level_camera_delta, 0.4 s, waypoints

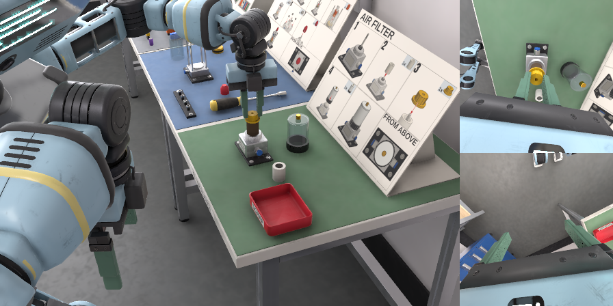R -170 511 520, 0 100 0, 2 0 100, 110. L 22 656 1106, 0 100 0, 99 0 15, 23. Base. Camera 774, -3 57 82, 100 5 0

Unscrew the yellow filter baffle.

R500500500 L501500500500463499477 B500500500
